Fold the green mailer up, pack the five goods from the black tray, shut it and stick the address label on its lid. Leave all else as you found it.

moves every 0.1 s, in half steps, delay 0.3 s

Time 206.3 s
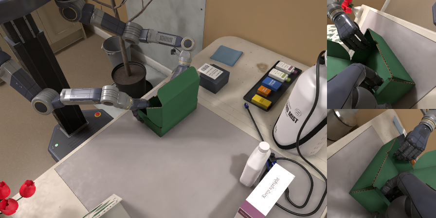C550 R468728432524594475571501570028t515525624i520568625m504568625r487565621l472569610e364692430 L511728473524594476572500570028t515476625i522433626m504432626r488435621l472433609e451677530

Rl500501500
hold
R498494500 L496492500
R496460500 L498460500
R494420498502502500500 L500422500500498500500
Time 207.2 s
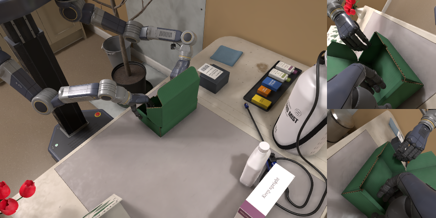C550 R468717432524594476572500569031t515524624i521569625m504570625r488570622l473572609e365690429 L511717473524594476570500571030t515476625i521431626m504430626r488430621l473428609e452675531

R410464486514534500500 L458468526500466514500
R408464484514534500500 L460468524498466514500
R406468480514532500500 L460474522498466512500
R402474474512532500500 L462480518498466512500
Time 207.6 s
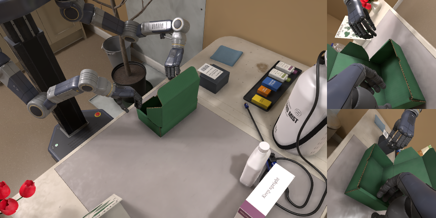C550 R453704429521596479585494553031t515524624i521569625m504570625r488570622l473572609e359695428 L503705478520596481553505585030t515476625i521431626m504430626r488430621l473428609e448681540

R400484470510528500500 L466482514498466510500
R400494468510526500500 L470482514498466510500
R400500466508524500500 L470484510498466508500
R400500464506522500500 L472488506498464508500
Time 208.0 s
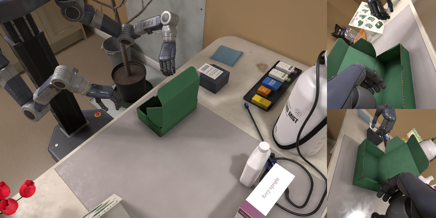C550 R432698425517597484595488530031t515524624i521569625m504570625r488570622l473572609e347703430 L495700483516597484528511595030t515476625i521431626m504430626r488430621l473428609e440688545

R398500464506522500500 L472490504498464508500e472522508
R398502462506522498500 L474490506498464506500
R398504462506520498500 L474490504498466506500
R398506460508520500500 L474492500496466506500
